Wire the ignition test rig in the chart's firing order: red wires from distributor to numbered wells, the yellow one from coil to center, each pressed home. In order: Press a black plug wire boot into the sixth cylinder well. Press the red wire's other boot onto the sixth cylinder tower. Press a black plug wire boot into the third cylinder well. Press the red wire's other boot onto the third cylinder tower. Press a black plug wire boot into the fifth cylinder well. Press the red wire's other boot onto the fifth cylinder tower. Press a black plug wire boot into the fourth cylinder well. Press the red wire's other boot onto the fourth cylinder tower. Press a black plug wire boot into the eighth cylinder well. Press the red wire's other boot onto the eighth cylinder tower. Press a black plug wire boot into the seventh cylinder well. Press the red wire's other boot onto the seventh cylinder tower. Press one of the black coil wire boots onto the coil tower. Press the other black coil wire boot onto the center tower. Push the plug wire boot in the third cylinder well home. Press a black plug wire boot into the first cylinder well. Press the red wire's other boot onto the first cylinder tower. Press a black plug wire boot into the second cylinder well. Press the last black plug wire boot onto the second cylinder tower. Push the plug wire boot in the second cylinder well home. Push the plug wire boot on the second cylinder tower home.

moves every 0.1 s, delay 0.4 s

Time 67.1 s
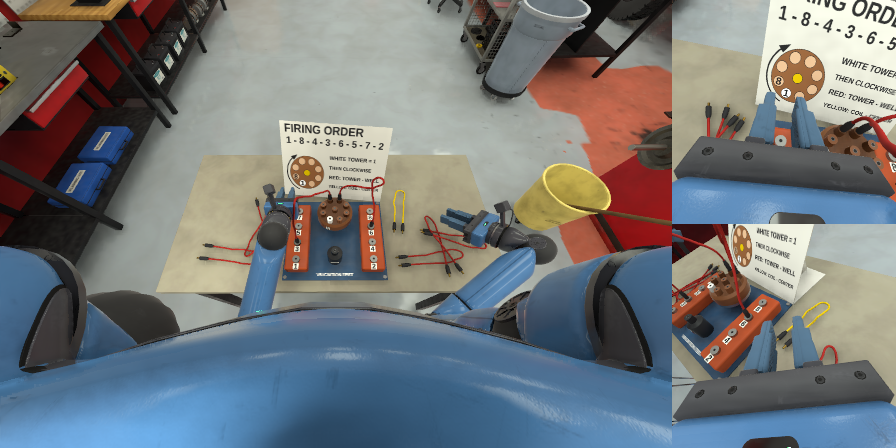C563 R585659335439544566573499568023e558656251 L459661362501543590600501499023e441655233 E500563

L445494495508485505500
L455494500512488508500
L480500510514497509500
L503507519514506510500
L515516519513512508500
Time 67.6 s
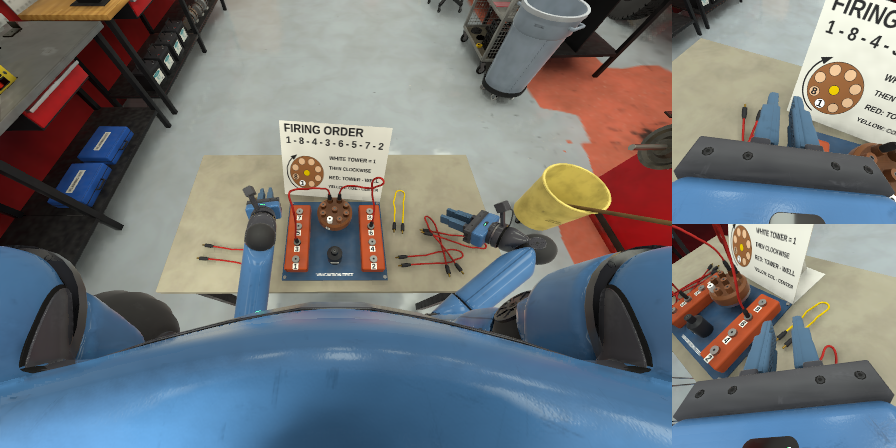C563 R585659335439544566573499568023e558656251 L438660361482541589598504518016e443655230 E500563

L518524515511515505500
L513526508511516503500
L507525501511515502500
L501523494511514501500
L496518489512513501500
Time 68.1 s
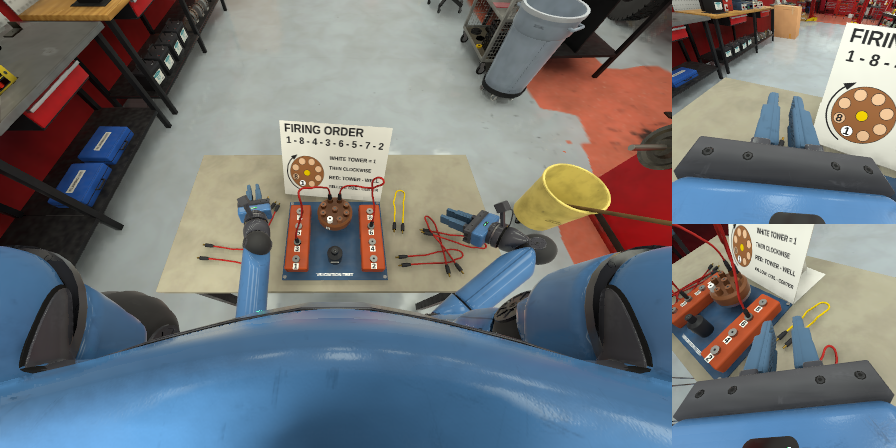C563 R585659335439544566573499568023e558656251 L430662367478515596597514520016e445655230 E500563

L493512485510513503500
L491510482508514505500
L491511482502515507500
L492512484497515509500
L493515486492515510500
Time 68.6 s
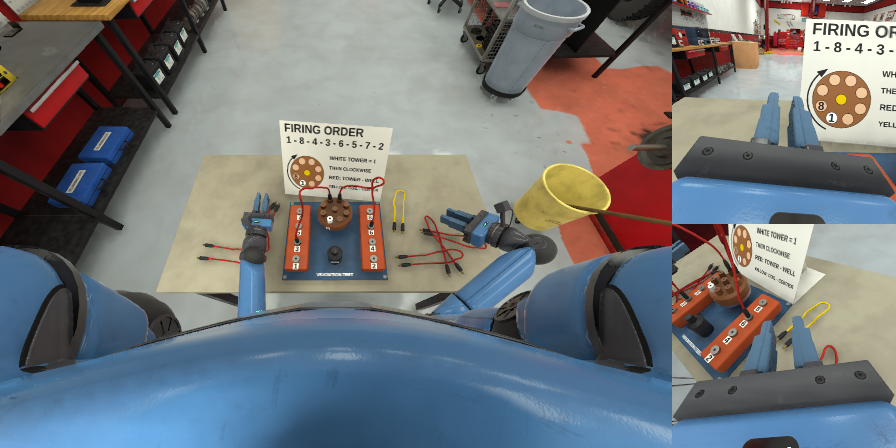C563 R585659335439544566573498568023e559656252 L432675366505493600599516497016e447655234 E500563

L493517487487514511500
L492518486484513512500
L491518485483512513500
L490517482481512513500
L489516480480512513500
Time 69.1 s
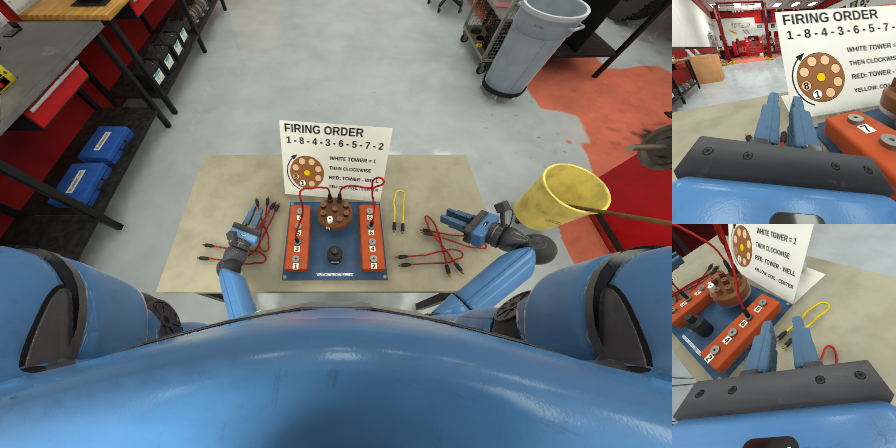C563 R585659335439544566573499568023e559656251 L428682357533495594591529470016e449656240 E500563

L489514477480512513500
L489510474480511513500
L489507472479511512500
L488505469478511512500
L485502467478510512500
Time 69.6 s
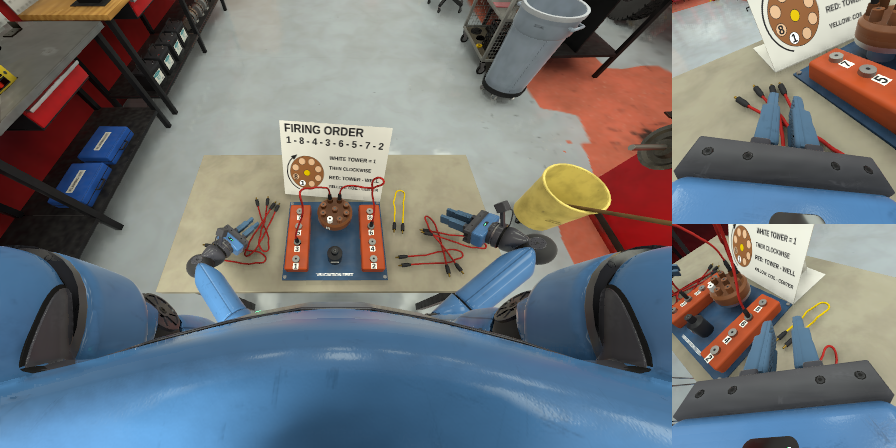C563 R585659335439544566573499568023e558656251 L422692347550535579572533439016e447656245 E500563

L485500467478509511500
L491503470479507510500
L497505477482506508500
L500504488490504504500
L500501497497502502500
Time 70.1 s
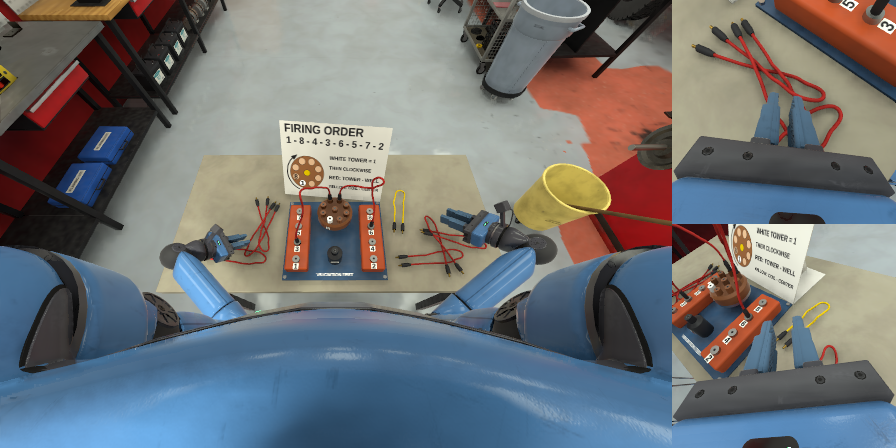C563 R585659335439544566573499568023e558656251 L415697330550573546552517416016e443656248 E500563

hold
hold
L504507502
L508514503
L509516503
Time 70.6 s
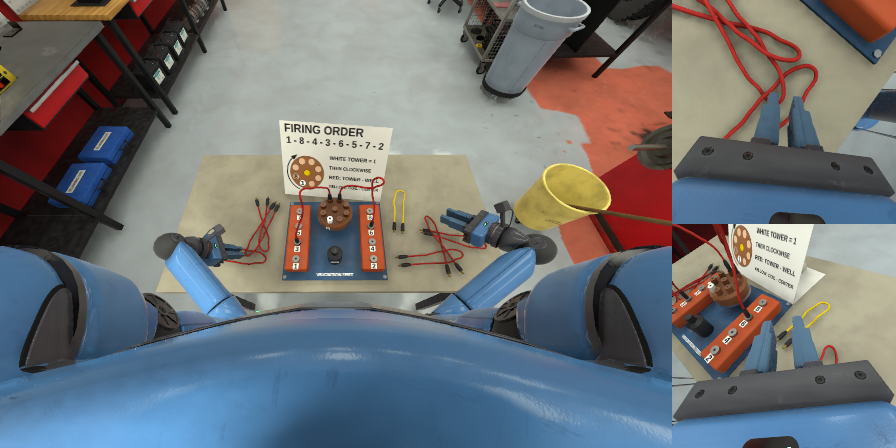C563 R585659335439544566573499568023e558656251 L412698320544587522544500410016e441656250 E500563

L509515504
L508515503
L507514502
L505508501
hold
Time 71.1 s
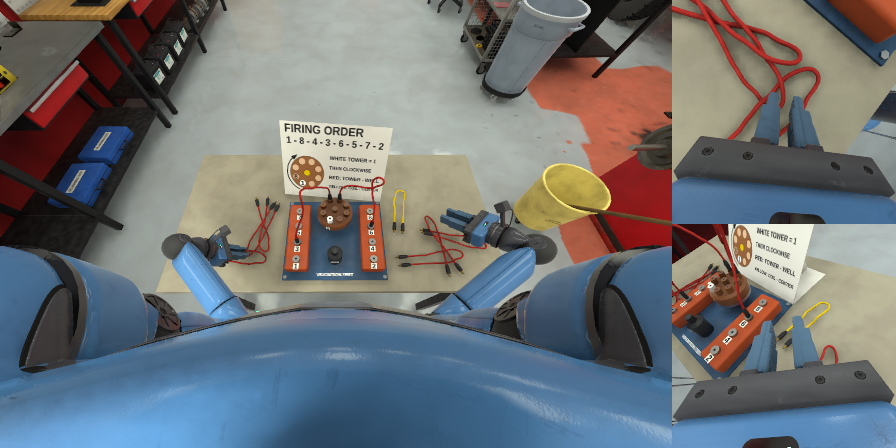C563 R585659335439544566573499568023e559656251 L415703321544587521543500410016e442656249 E500563

L500500500
L500500500500500500494
hold
hold
L500500500500500500496
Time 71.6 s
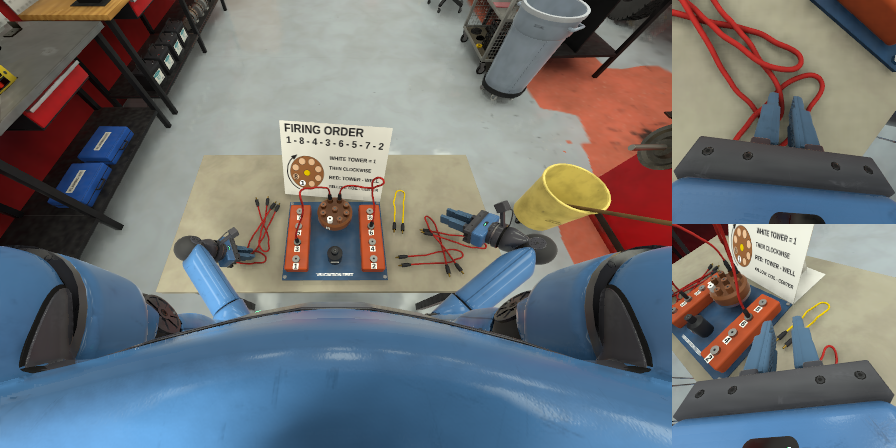C563 R585659335439544566573499568023e559656251 L418709322544587521543501410016e443656248 E500563

hold
L500500500500500500497
hold
hold
hold
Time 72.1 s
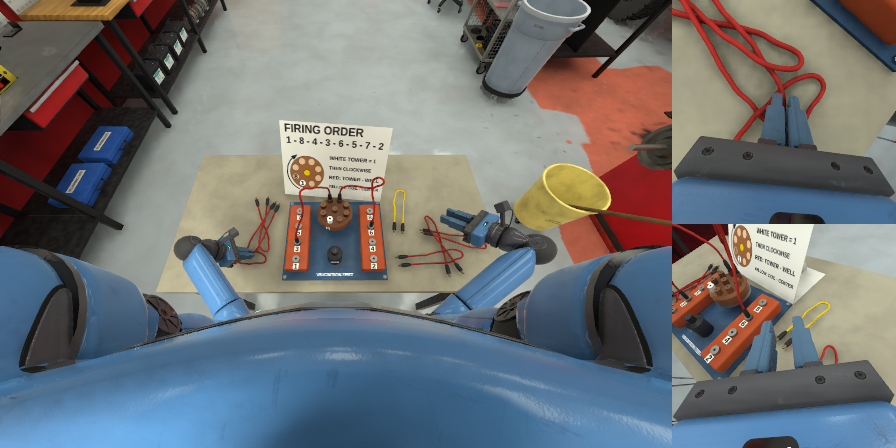C563 R585659335439544566573499568023e559656251 L418709322544587521543501410007e443656248 E500563

hold
L500485500
L499470500500499499500
L497463504502495497500
L495461509505491496500
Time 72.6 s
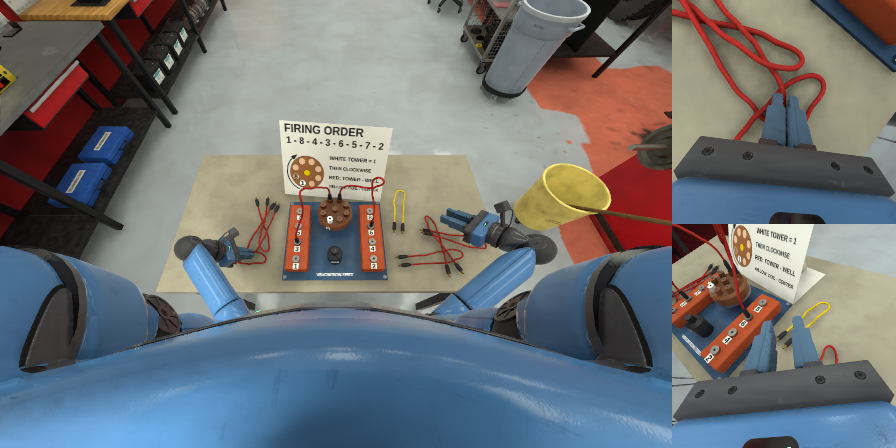C563 R585659335439544566573499568023e559656251 L418709322544587521543501410006e443656248 E500563

L494461510506490495500
L494461509505490494504
L494461509505489494500
L494461509506489495500
L494462509506490495500
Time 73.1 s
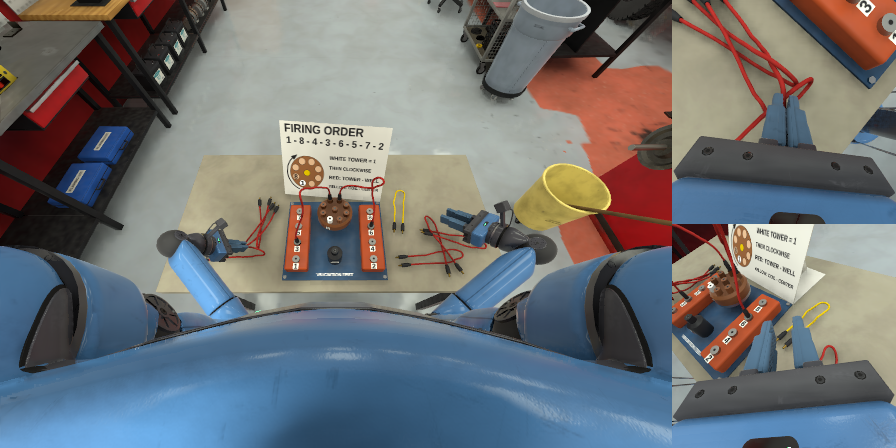C563 R585659335439544566573499568023e558656251 L417692325545584530552503414006e443656249 E500563

L493462509506490494500
L492461509506489494500
L492462509505489495500
L493463509505489495500
L493462510506489494500
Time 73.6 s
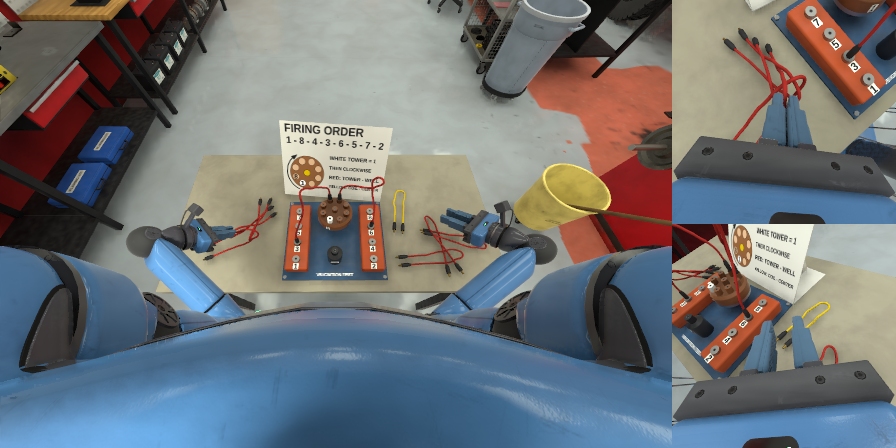C563 R585659335439544566573499568023e558656251 L413670330545576547568505427006e441656251 E500563

L493461509506490494500
L493461509506490495500
L493461509506489495500
L494464508506490495500
L496478505504494497500
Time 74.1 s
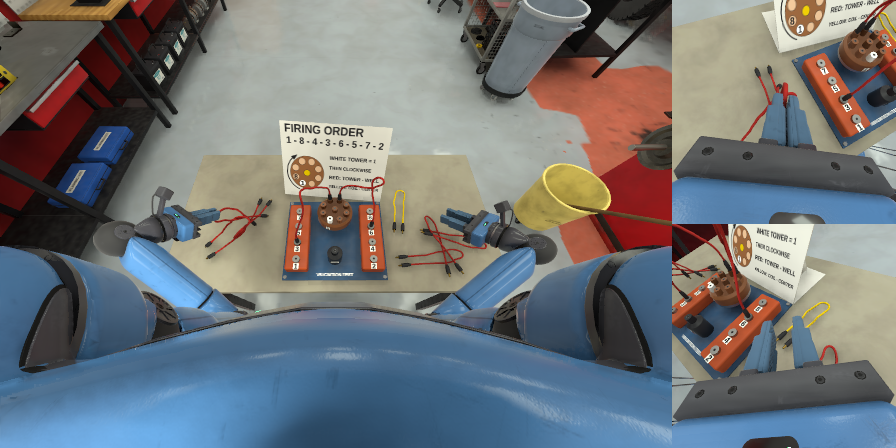C563 R585659335439544566573499568023e559656251 L409649335541566564583503444006e436656254 E500563

hold
L500499500
hold
hold
hold
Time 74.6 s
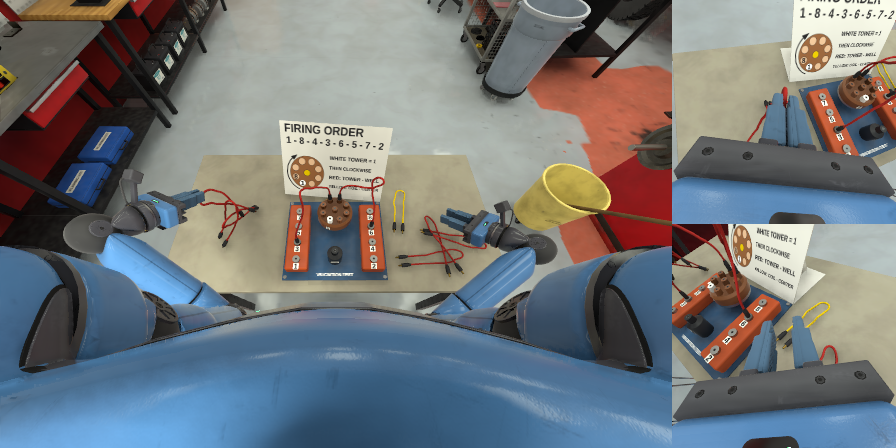C563 R585659335439544566573499568023e559656251 L406633339534557575591501458006e431655258 E500563

hold
hold
hold
hold
L499498500
L497489498501497500500
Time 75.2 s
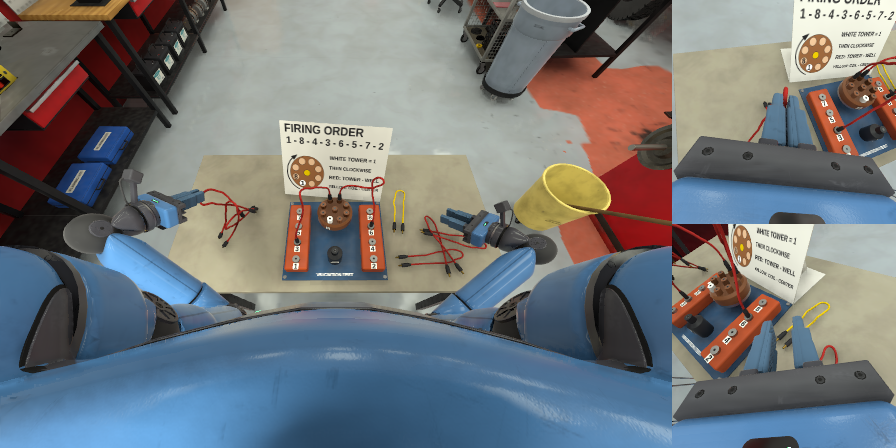C563 R585659335439544566573499568023e559656251 L406633339534557575591501458006e431655258 E500563

L495479496501495500500
L495474495500494499500
L494474495500494499500
L494475495500494500500
L493477496500495500500
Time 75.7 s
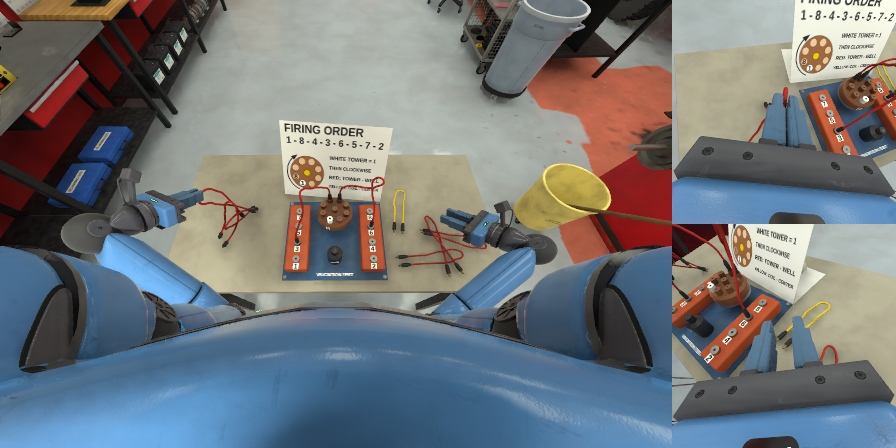C563 R585659335439544566573499568023e559656251 L405631339533557575591501459006e430655258 E500563

L496486498500497500500
L499495500
hold
hold
hold
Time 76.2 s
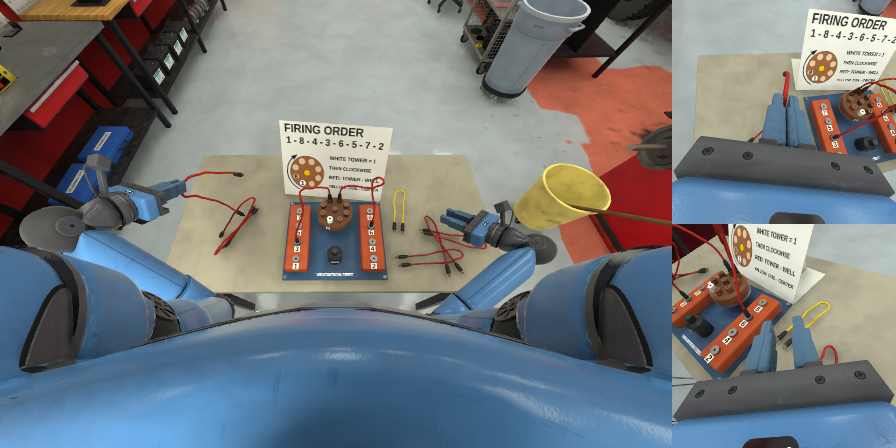C563 R585659335439544566573499568023e559656251 L402617336524557578595501470006e422652264 E500563

hold
hold
hold
hold
hold
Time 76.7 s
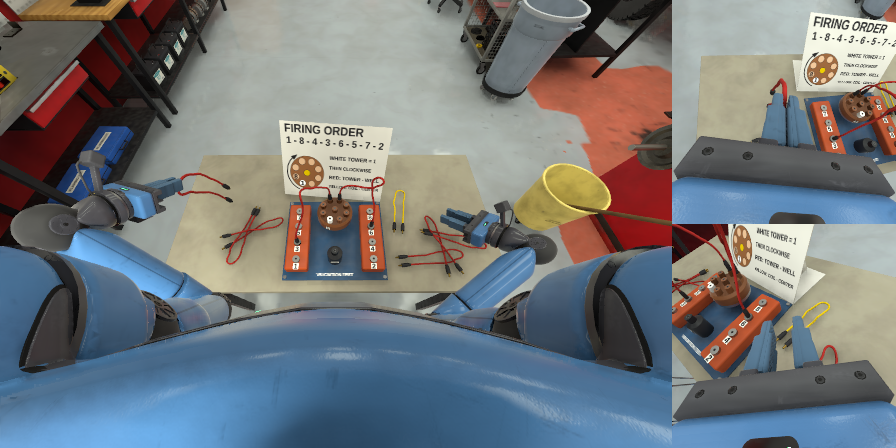C563 R585659335439544566573499568023e558656251 L402616336524557579596501471006e421652264 E500563

hold
hold
hold
hold
hold
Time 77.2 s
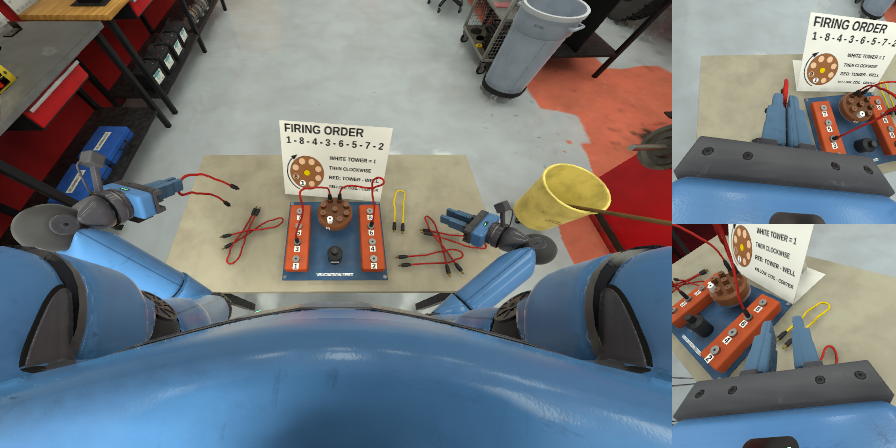C563 R585659335439544566573499568023e559656251 L402616336524557579596501471006e421652264 E500563

hold
hold
hold
hold
hold
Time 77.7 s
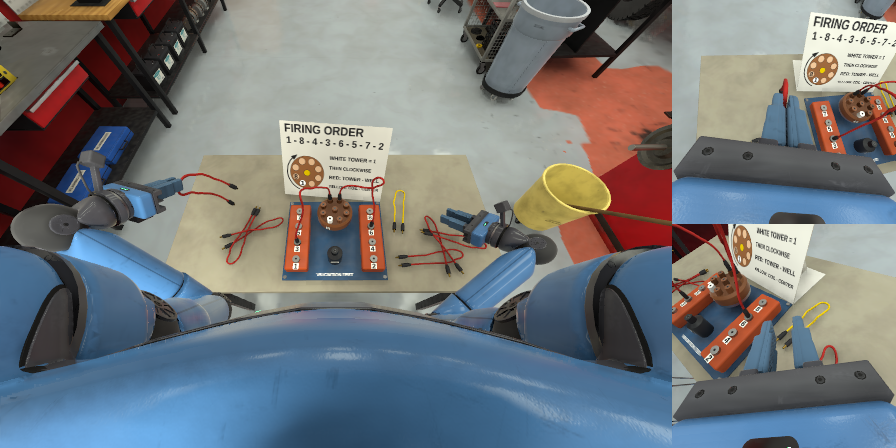C563 R585659335439544566573499568023e559656251 L402616336524557579596501471006e421652264 E500563

hold
hold
hold
hold
hold
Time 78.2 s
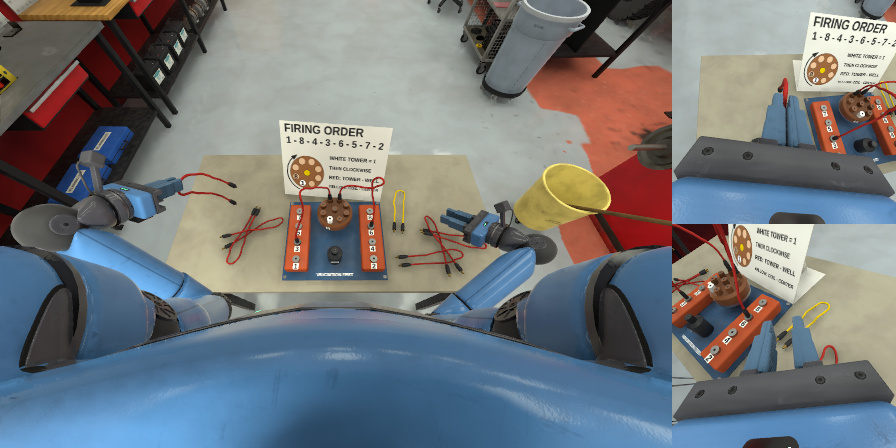C563 R585659335439544566573499568023e559656251 L402616336524557579596501471006e421652264 E500563

hold
hold
L487501513500499500507
L474503526499498500500
L469505530499497500500
